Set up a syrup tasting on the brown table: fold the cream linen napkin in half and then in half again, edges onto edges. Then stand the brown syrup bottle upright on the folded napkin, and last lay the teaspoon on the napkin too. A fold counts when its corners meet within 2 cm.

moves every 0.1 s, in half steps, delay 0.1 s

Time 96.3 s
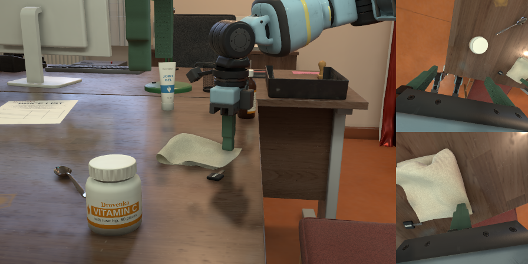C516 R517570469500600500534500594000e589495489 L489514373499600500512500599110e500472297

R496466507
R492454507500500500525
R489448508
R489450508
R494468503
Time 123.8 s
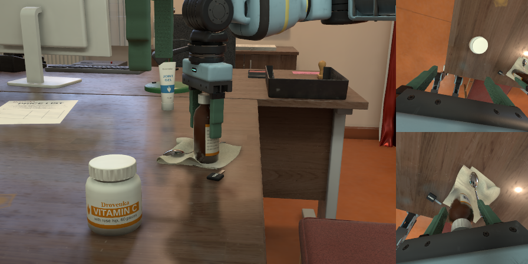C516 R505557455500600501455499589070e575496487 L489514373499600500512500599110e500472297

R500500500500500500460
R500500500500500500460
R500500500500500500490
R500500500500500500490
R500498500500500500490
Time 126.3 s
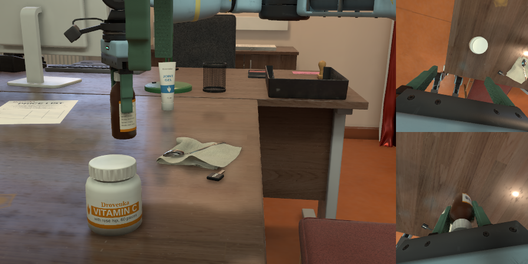C516 R464550464500600500455500590046e541494470 L489514373499600500512500599110e500472297

R497532501
R500522500
R500516500500500500530
R500508500
R500506500
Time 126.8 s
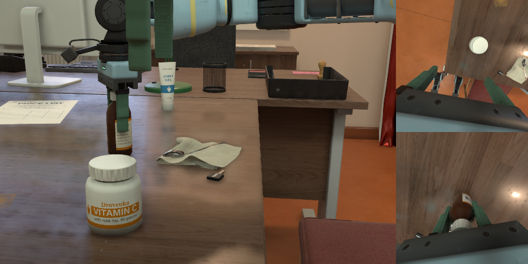C516 R462558464499600500455499589049e540498469 L489514373499600500512500599110e500472297

hold
hold
hold
R504498502
R523492512
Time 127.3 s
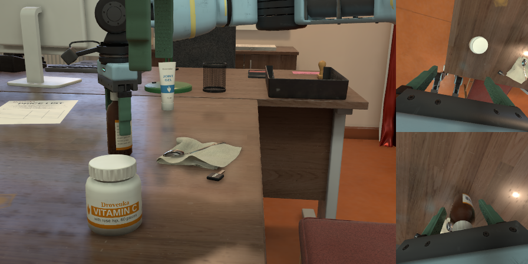C516 R462559464499600500455499589076e539498469 L489514373499600500512500599110e500472297

R544482520500500500497
R555480524
R561484521500500500484
R574494514
R587502507500500500482e580492542
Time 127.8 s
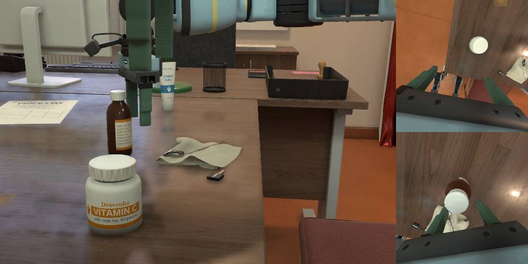C516 R474555469499600501455499589059e551497477 L489514373499600500512500599110e500472297

R594508502e586492538
R593508499498500499481
R593508499
R588508501
R556506500
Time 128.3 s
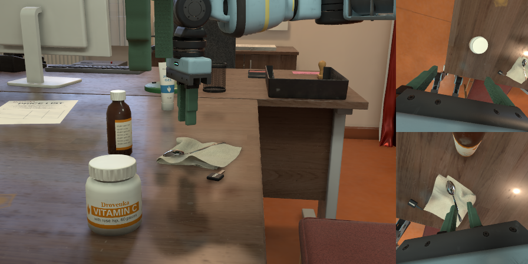C516 R498557469499600500455499589024e574496487 L489514373499600500512500599110e500472297

R518502500501500498500
hold
hold
R492524494500500500497
R484548487
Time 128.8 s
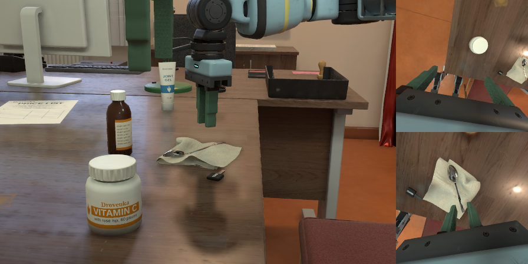C516 R506558469499600500455499589024e581496488 L489514373499600500512500599110e500472297

R488554489
R495542497500500500497
R498530499
R500520500
R500510500
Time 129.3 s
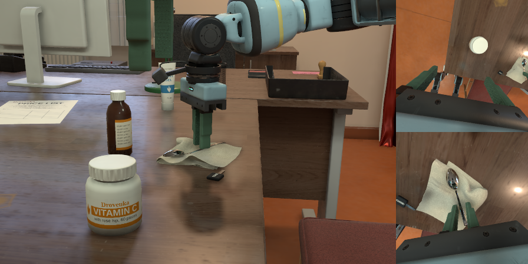C516 R503569468500600501455499589018e577499487 L489514373499600500512500599110e500472297

R500504500500500500497
hold
R500500500500500500497
hold
R500500500500500500497
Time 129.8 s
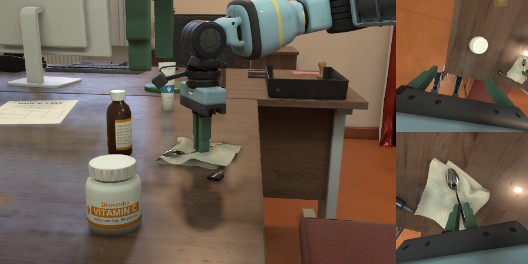C516 R503570468500600501455499589012e576499487 L489514373499600500512500599110e500472297

hold
R500500500500500500497
hold
R500498500
R500492500
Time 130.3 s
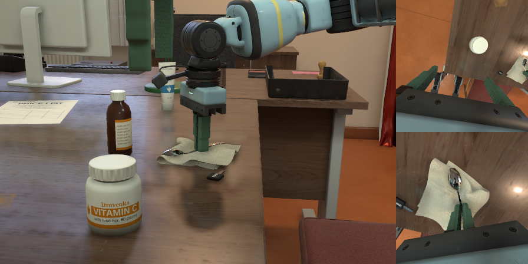C516 R503570468500600501455499589006e576499487 L489514373499600500512500599110e500472297

R500484500
R500472500
R500462500
R502454501
R503454499
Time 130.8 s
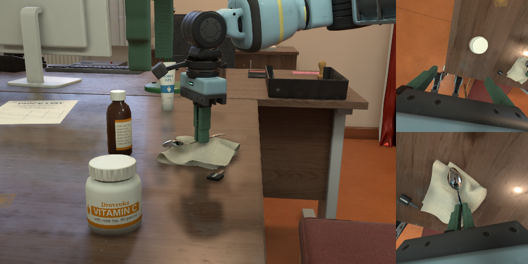C516 R503565468499600501455499589006e577498487 L489514373499600500512500599110e500472297

R501470498
Re502492501
hold
hold
hold
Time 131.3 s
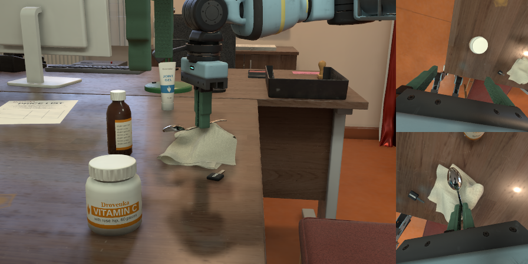C516 R504558467500600501455499589006e578496488 L489514373499600500512500599110e500472297

hold
R497514501
R496528500
R496534500
R498534499
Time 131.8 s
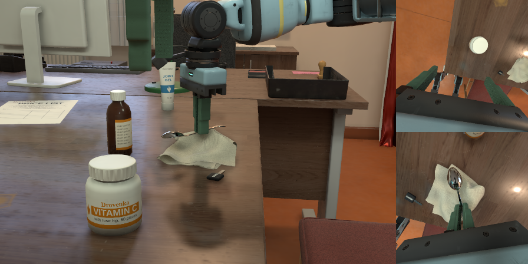C516 R503562467500600501455499589006e577497488 L489514373499600500512500599110e500472297

R500528500
R500522500
R499518502
R500516500
hold
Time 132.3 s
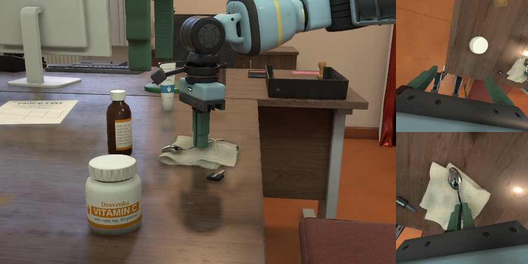C516 R503569468500600501455499589006e576498487 L489514373499600500512500599110e500472297

R500502500
hold
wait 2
R500500500500500500510
hold
hold
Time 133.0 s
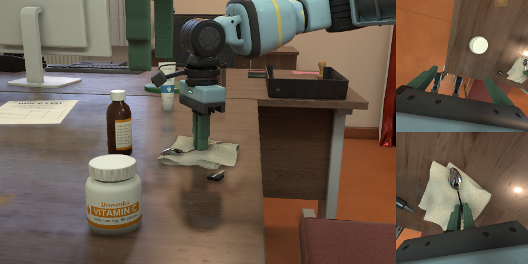C516 R503570468500600501455499589015e576499487 L489514373499600500512500599110e500472297

hold
R500492500
R500476500
R505466503
R519464507
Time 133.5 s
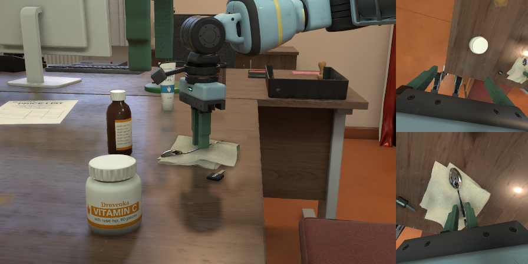C516 R503567468499600501455499589016e576498487 L489514373499600500512500599110e500472297

R529464513500500500504
R537462519
R532472517
hold
R502498501
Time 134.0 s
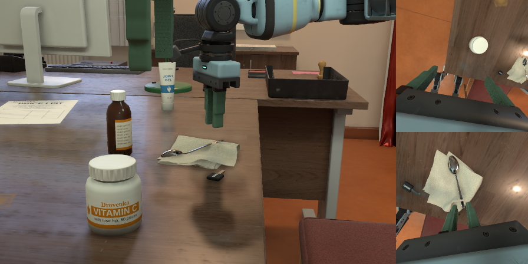C516 R510558471499600501455499589020e585496489 L489514373499600500512500599110e500472297

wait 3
R500500500
hold
hold
R483514493500502500497
R466528487500504500500
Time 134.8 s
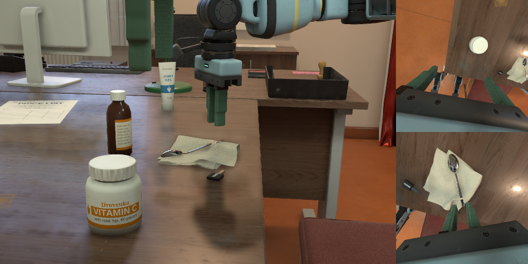C516 R510558471500600501455499589020e586496489 L489514373499600500512500599110e500472297

R462534487500506500497
R470534489e467506494
R483530493e479502496
R494524499
R498520499
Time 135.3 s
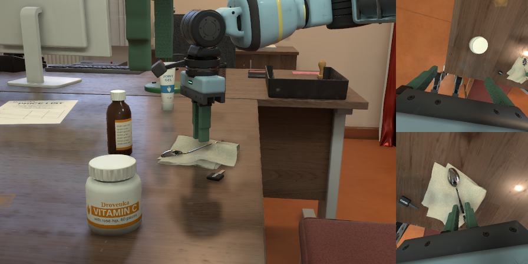C516 R503566468500600501458499591015e577497487 L489514373499600500512500599110e500472297

R500516500
R500508500
hold
R500500500
R500500500500500500497
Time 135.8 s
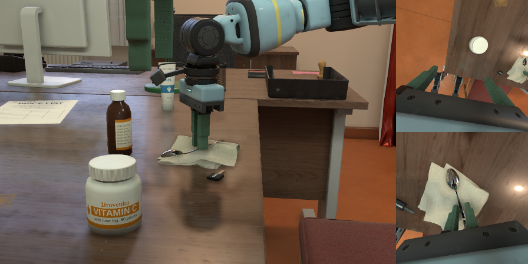C516 R503569468499600501458499591015e576498487 L489514373499600500512500599110e500472297

hold
R500500500500500500497
hold
R500500500498500499497
hold
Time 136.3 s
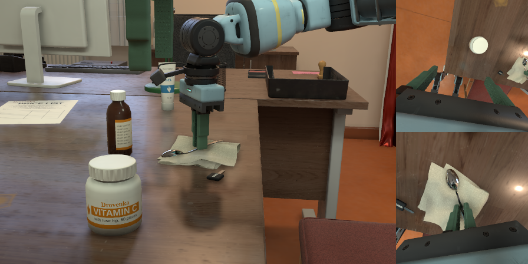C516 R503569468500600500458499591007e576498487 L489514373499600500512500599110e500472297

hold
hold
R500496500
R500488500
R500482500
R500480500
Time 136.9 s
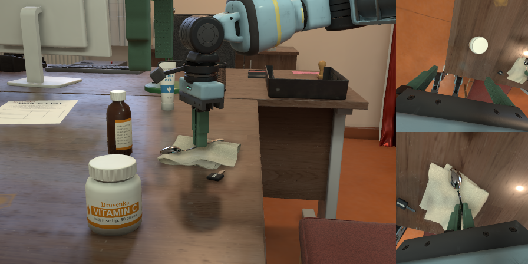C516 R503568468500600500458500591007e576498487 L489514373499600500512500599110e500472297

R502484501
R500492500
R500498500
hold
hold
R500480500
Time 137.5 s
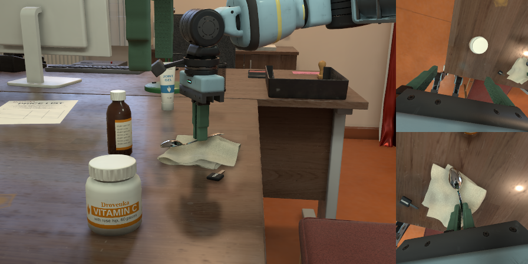C516 R503565468500600500458500591007e577497487 L489514373499600500512500599110e500472297

R500464500
R501474498
R500492500
hold
hold
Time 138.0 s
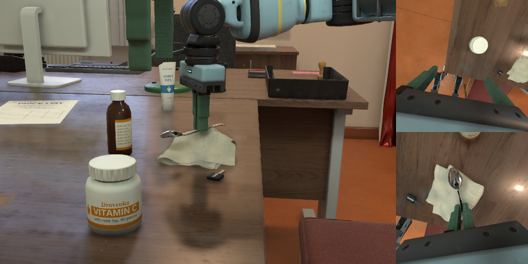C516 R503560468500600500458500591007e577496488 L489514373499600500512500599110e500472297

hold
R498506504500516500500
R498514508500532500500
R497520510500536500500
R496520512500536500500
R496520512500534500500
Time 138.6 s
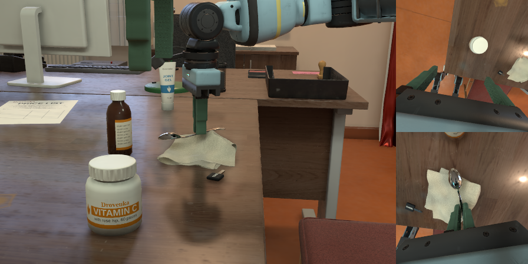C516 R502563470500600500475500597007e577497487 L489514373499600500512500599110e500472297

R497520510499528502500
R498522508500526500500
R496520507502524501500
R495512504502514501500
R499504502500504500500
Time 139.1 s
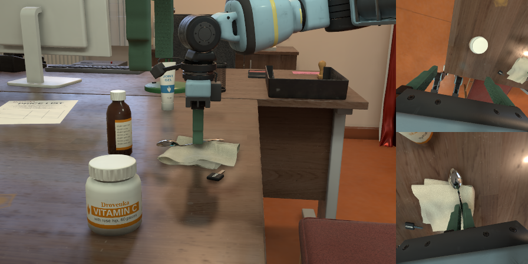C516 R501568472500600500503500600007e576499487 L489514373499600500512500599110e500472297

hold
hold
R501500507500502500500
R504500513500504500500
R505498516500504500500
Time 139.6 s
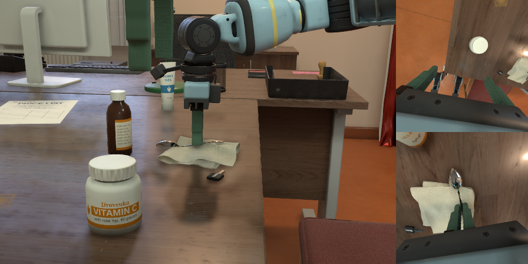C516 R501569473500600500506500600007e576499487 L489514373499600500512500599110e500472297

R504498513500504500500
hold
hold
R500500500
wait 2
R500504500
R500506500500500500515
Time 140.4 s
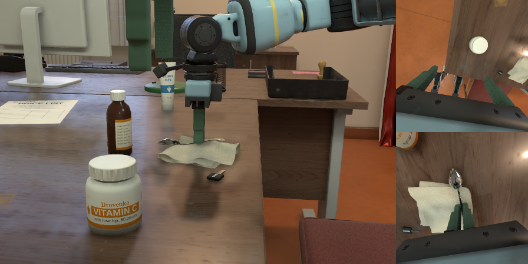C516 R502568476500600500508500600007e577499487 L489514373499600500512500599110e500472297

hold
R500502500
hold
R500496500
R498480499e502488501
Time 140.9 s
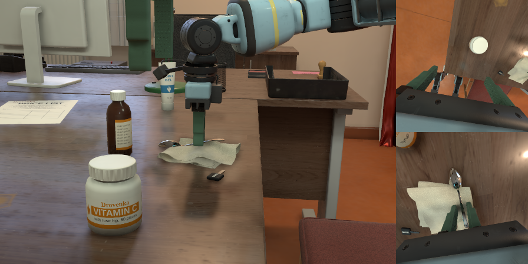C516 R502569476500600500508500600022e577499487 L489514373499600500512500599110e500472297

R493464501500500500515
R474464502
R453476503500500500520
R439488504
R439494504
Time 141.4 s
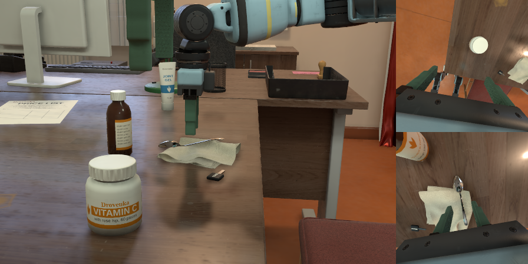C516 R497562476500600500508500600050e573497486 L489514373499600500512500599110e500472297

R461496502
hold
hold
hold
R493520505500514500497
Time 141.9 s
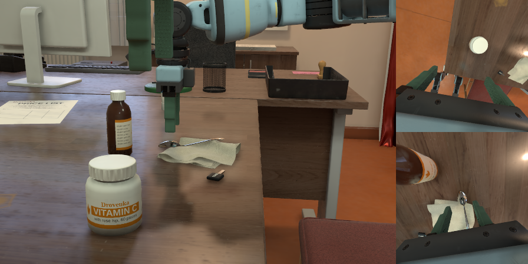C516 R488562477500600500508500600050e565498484 L489514373499600500512500599110e500472297

R485536508500528500500
R488540505500522500500
R495534502500508500497
R499528502e496502498
R500522500499500502497
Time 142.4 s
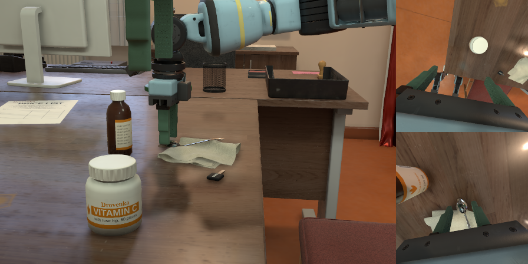C516 R486569478500600501522500598044e562501483 L489514373499600500512500599110e500472297

hold
R500504500500500500497
hold
hold
R502504501501500498497
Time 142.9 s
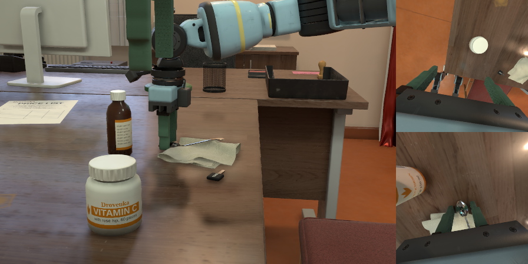C516 R486572478499600500522500598038e562501483 L489514373499600500512500599110e500472297

R502506501
R502506501500500500497
hold
R503506504503500499497
hold
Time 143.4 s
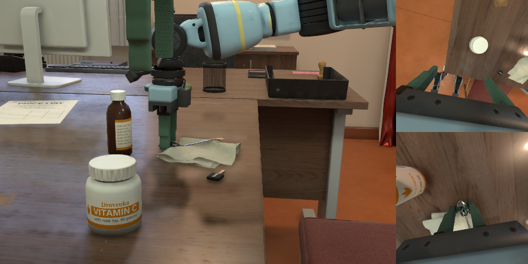C516 R486572478499600499522501598032e562501483 L489514373499600500512500599110e500472297

R502506501501500498497
hold
R502506501500500500497
hold
R503506504503500499497
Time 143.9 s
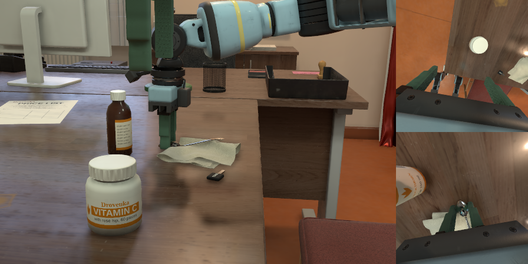C516 R486572478499600499522501598028e562501483 L489514373499600500512500599110e500472297

R503504504503500499497
R502498501501500498497
R502492501
R501482503500500500497
R501476503
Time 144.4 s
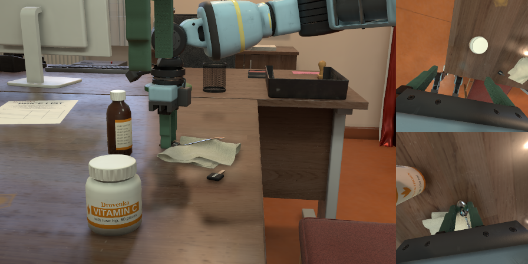C516 R486571478500600500522500598028e562501483 L489514373499600500512500599110e500472297

R501470503
R503470504500500500497
R501482503
hold
R500498500
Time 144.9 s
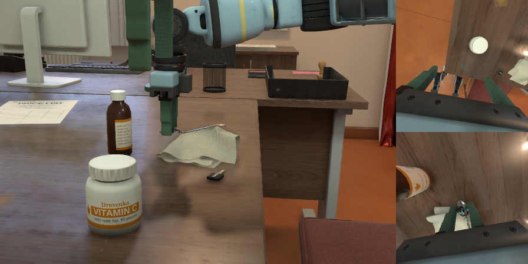C516 R486564479500600500522500597028e563499483 L489514373499600500512500599110e500472297

hold
R500500500503498499500
R499502502516498499500
R501502503531496501500
R501500503538496501500
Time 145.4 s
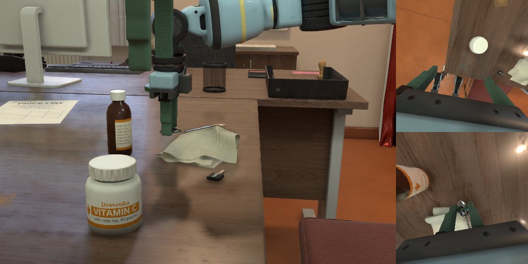C516 R486565479500600508521492597028e563499483 L489514373499600500512500599110e500472297

R501500503538496501500
R501500503536498501500
R500500504536498501500e481494493
R500500504538498501500
R501500503538496501500
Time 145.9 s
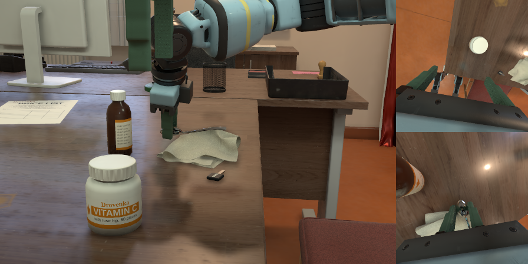C516 R486565480498591542518459590028e560498482 L489514373499600500512500599110e500472297

R501500503537498503500
R501500503537498503500
R501500503537498503500
R502500501535498502500
R502500501520498501500
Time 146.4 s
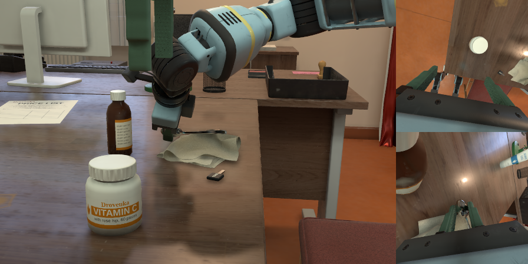C516 R487564481494571570518432571028e554500479 L489514373499600500512500599110e500472297

R500500500507500499500
hold
R500502500500500500500
hold
hold
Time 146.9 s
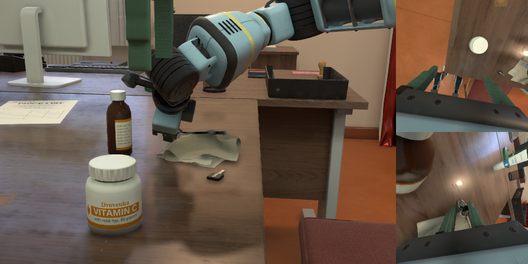C516 R487565481493566574518427566028e552501478 L489514373499600500512500599110e500472297

R500500500485500499500
R501502503468502497500
R501502503463502497500
R501502503463502497500
R500502500462504499500e520486510
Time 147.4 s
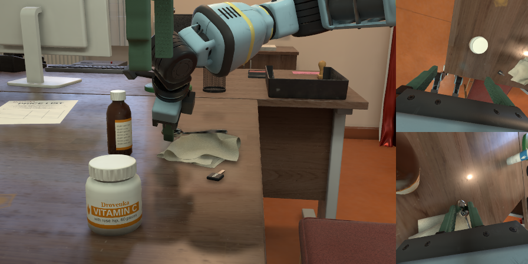C516 R487565481496581559517443580028e556500480 L489514373499600500512500599110e500472297

R501502503462504499500
R501504503462506499500
R501506503462508499500
R499506502464510499500
R501504503466512500500
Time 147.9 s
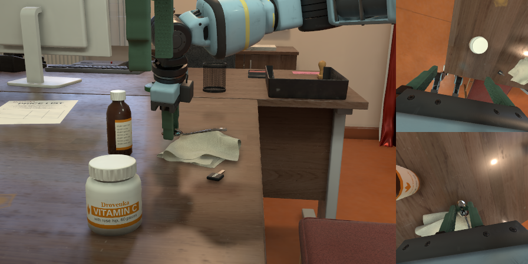C516 R487566482500596527522474594028e561498483 L489514373499600500512500599110e500472297

R501504503468516501500
R499508502471522503500
R497512501479528505500
R497514501487530502500
R497518501493522501500
